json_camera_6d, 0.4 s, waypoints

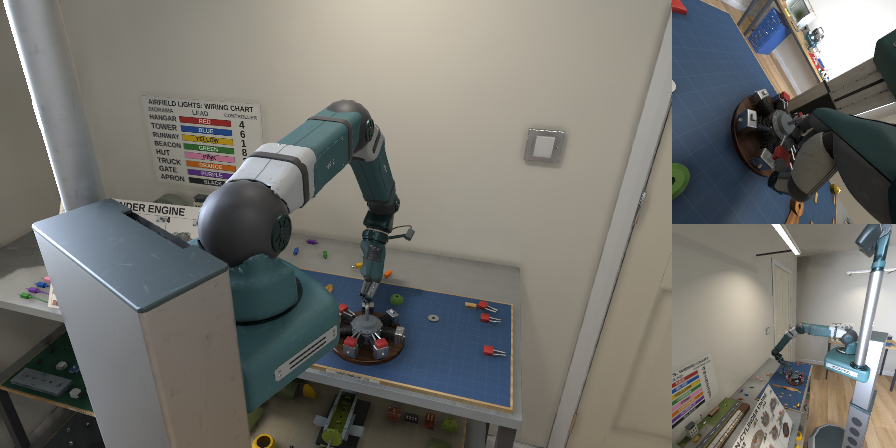R 74 181 1206, -20 86 47, -14 45 -88, 8, tips 17 30 107, 18 61 108, 7 45 63. Base. Camera 794, -1 -89 -47
{"arm": {"position": [0.074, 0.181, 1.206], "rotation": [0.969, 0.244, -0.029, -0.139, 0.447, -0.884], "gripper": 0.008, "thumb": [0.017, 0.030, 0.107], "index": [0.018, 0.061, 0.108], "middle": [0.007, 0.045, 0.063]}, "base": [0.000, 0.000, 0.000]}

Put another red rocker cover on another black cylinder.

{"arm": {"position": [0.074, 0.186, 1.208], "rotation": [0.968, 0.246, -0.039, -0.149, 0.443, -0.884], "gripper": 0.000, "thumb": [0.017, 0.033, 0.105], "index": [0.020, 0.054, 0.105], "middle": [0.007, 0.045, 0.063]}, "base": [0.000, 0.000, 0.000]}
